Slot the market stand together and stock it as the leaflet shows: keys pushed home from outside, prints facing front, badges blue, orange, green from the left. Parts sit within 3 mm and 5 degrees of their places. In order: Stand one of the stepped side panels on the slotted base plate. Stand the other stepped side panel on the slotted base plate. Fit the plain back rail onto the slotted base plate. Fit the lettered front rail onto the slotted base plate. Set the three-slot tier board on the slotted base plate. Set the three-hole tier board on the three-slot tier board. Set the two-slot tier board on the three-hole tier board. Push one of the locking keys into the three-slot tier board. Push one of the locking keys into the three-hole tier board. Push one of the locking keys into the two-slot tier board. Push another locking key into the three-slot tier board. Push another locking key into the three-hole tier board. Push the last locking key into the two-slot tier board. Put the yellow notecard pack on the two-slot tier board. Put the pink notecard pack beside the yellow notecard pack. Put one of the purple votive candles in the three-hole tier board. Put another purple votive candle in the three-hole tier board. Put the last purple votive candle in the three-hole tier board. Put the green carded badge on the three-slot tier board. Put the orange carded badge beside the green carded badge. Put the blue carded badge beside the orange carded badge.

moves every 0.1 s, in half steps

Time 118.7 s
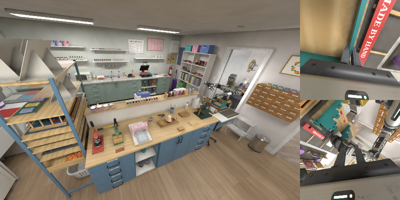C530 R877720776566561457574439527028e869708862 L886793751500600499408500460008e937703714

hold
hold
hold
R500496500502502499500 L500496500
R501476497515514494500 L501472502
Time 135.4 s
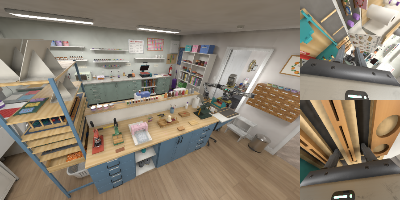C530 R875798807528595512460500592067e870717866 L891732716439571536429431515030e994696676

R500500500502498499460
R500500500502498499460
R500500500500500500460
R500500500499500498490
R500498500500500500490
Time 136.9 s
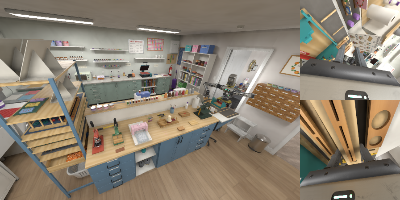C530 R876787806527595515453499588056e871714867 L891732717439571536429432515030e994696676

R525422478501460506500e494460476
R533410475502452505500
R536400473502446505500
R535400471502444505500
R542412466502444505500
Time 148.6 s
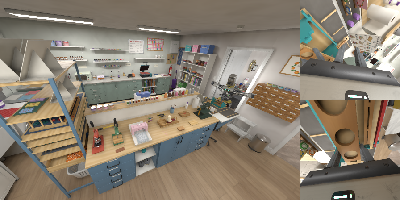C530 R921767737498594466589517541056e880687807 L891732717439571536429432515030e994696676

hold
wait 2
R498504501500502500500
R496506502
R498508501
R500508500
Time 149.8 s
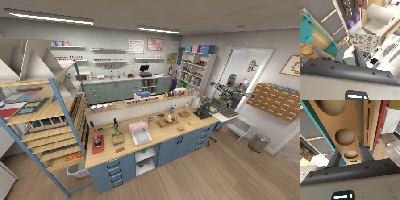C530 R920770737504595468591510541056e878691808 L891732717439571536429431515030e994696676

R499508498507500482500
R498504501505500491500
R498502501
hold
hold
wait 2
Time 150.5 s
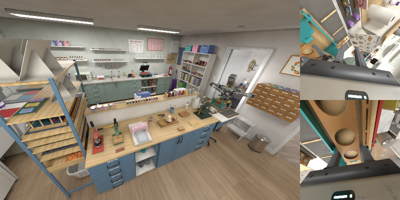C530 R920771737513595471591500541056e876695809 L891732717439571536429431515030e994696676

R499508498
R500516500502502499500
R500518500
R498516501
R498512501500500500500
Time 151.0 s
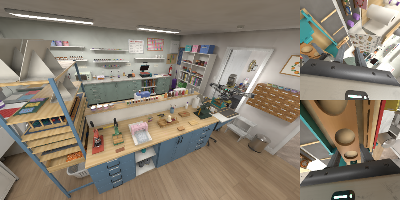C530 R920775737513595472591500541056e876697808 L891732716439571536429431515030e994696676

R500506500500500500511
R500502500
hold
hold
R501494502 L503502497502498499500
R497472508 L512516484504486494500
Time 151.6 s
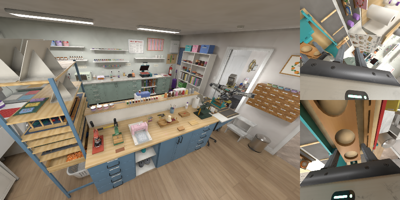C530 R920776737513595472591500541067e876697808 L891732716439571536429431515030e994696676

R490448517500498500500 L526532469507472486500
R479438531500490500500 L537544460511460480500
R465438544500478500500 L543552453513454479500
R449444562500464500500 L544554450514452476500e537500499
R435452575500452500500 L545554449514452476500e533498501
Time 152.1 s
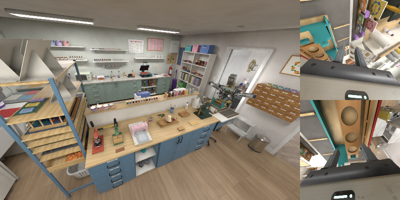C530 R912760747517595474584500555067e871693824 L901744705442578522419446479030e999697676

R427460583500446500500 L544552452512454477500
R426466585502446499500 L543550455512456477500
R424468586502446499500e497516587 L536542462509464481500
R423474587500444500500e502516578 L525530473507474486500
R424484586500442500500e504518564 L513516485504486494500
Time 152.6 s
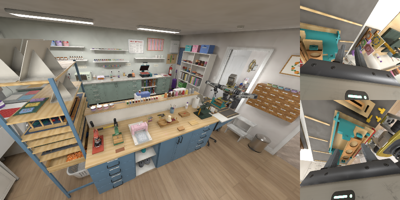C530 R892750770528595485546501589067e869698850 L911756694451587510424464446030e999698675

R429502582503440501500e504518549
R441532565503438501500
R457564547503438501500
R475594528500440500500
R491610515500442500500
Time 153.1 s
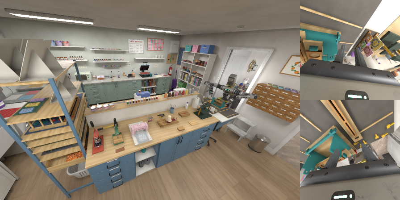C530 R879762786531595502491501600067e868706856 L912757694451587510425464444030e999699675

R499612507501448502500e491538469
R502604504501456502500
R506580504500474500500
R509554505500490500500
R506526504
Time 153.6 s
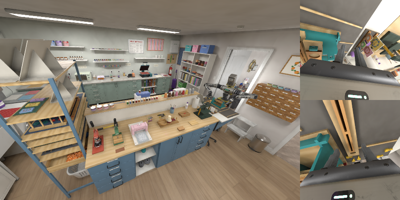C530 R880786787529595513460500592067e866716850 L912757694451587510425464444030e999699675

R503508501
hold
hold
R505514502
R508528503
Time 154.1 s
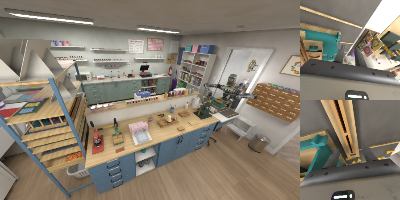C530 R881789788529595512460500592067e866717850 L912757694451587510425464444030e999699675

R511536504
R511536504
R511532504
R508526503
R505516502
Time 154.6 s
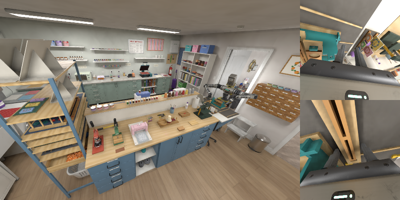C530 R883798789529595513460500592067e867721850 L912757694451587510425464444030e999699675

R500508500
R500502500
hold
R500500500500500500460
R500500500500500500460
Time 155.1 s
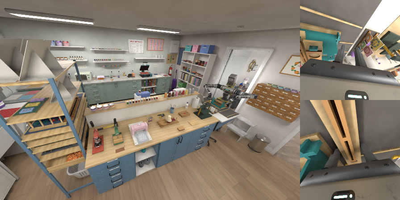C530 R883798789529595512460500592056e867721849 L912757694451587510425464444030e999699675

R500500500500500500460
R500500500500500500490
R500496500500500500490
R500482500500500500490
R500466500
R500464500
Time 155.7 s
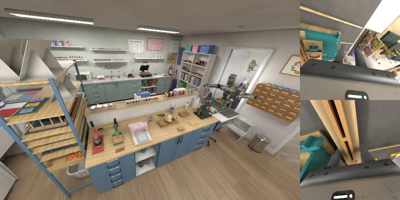C530 R883794789528595512460500592056e867720850 L912757694451587510425464444030e999699675

R500470500
R500482500
hold
hold
R518482507498512501500e502486514
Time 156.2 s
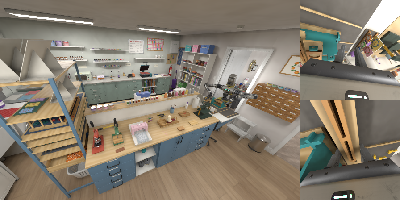C530 R884790789529595512461500592056e867718851 L912757694451587510425464444030e999699675

R538460516496524502500
R555440521495534502500
R567428523496542502500
R569420513496548502500
R564416496495554502500
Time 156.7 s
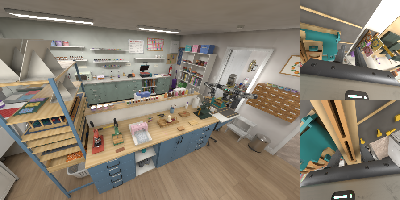C530 R900772793528596497498504600056e870711864 L912757694451587510425464444030e999699675

R550416465494556501500e504456498
R534420434494554501500
R518428411495552502500
R506436401495548502500
R501440399495546502500
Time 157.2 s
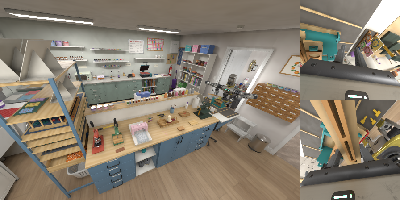C530 R906752773520596480545509589056e869699853 L912757694451587510425464444030e999699675

R501442399493548503500
R502448396493548503500e512450418
R501460394493548503500e520452412
R500492391493550503500e522466407
R499522393493550503500e525482404
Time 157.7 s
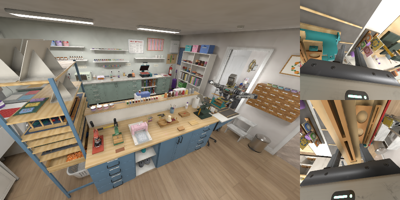C530 R907744744505595468579515559056e872687829 L912756694451587510425464444030e999699675

R498542407495544502500
R498550426495536502500
R499550459496522502500
R498542486
R497524499
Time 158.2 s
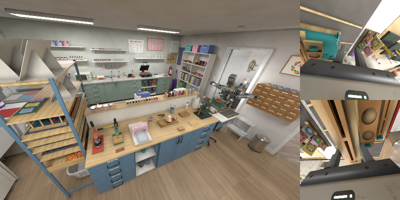C530 R906755730497594465590518539056e876689812 L912757694451587510425464444030e999699675

R499510503
R501502502
hold
hold
R501504502
R503508503
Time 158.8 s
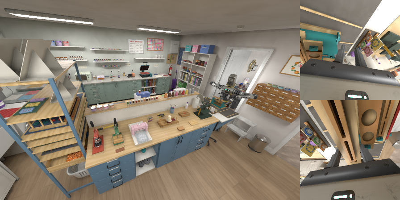C530 R907757730497594465590518539056e876690812 L912757694451587510425464444030e999699675

R501510502
R500508500
R497506499
R495504498499500498500
R497504499502498490500
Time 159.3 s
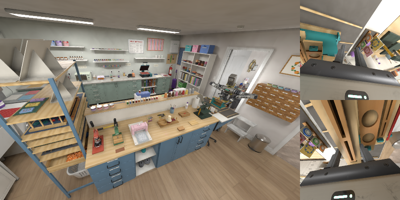C530 R906758730497594465590517540056e876691812 L912757694451587510425464444030e999699675

R498508501507500482500
R500510500511500480500
R500508500509500481500
hold
R500500500501500497500
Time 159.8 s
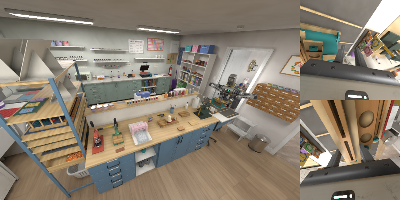C530 R906760730512595471591500540056e874697813 L912757694451587510425464444030e999699675

hold
hold
R500514500
R501528502
R501522502
R500508500500500500511
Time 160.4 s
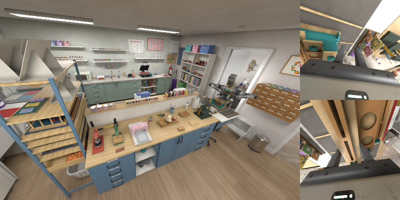C530 R906764730512595471592500540056e873699812 L912757694451587510425464444030e999699675

R500502500
hold
hold
R501496502 L502496504499498498500
R497474508 L503480521503486497500
R493450518 L503460540507474495500
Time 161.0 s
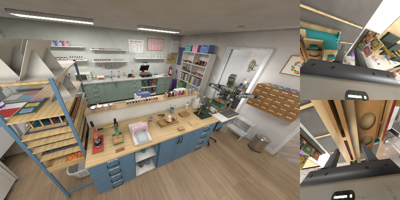C530 R906762731512595471592500540067e873698813 L912755695452587508427466441030e999697676

R482442539503496501500 L505440561509464491500
R471446559506492504500e490470557 L507430576510456489500
R459458581508488508500e489472573 L508430586512450488500
R453470597510486509463e488482586 L508436593514448487500
R450478603510484509500e490492592 L508448602514448487500e440418546
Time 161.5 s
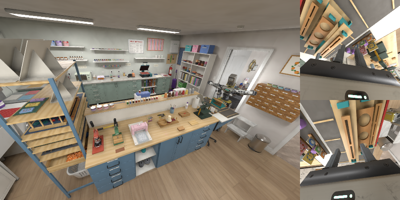C530 R898749749510597477588502548046e871691830 L914737716459591499455479413030e999682681

R450478603510484509500e495496592 L508462606514448487500e436418557
R448478604512484508500e500498590 L510474611512448488500e432424565
R450478603513484510500e506500587 L511482613512450488500e432432574
R452478598511484510500e510504583 L511484613514450487500e435440581
R456480587510486509500e513506573 L511484613514450487500e441448585
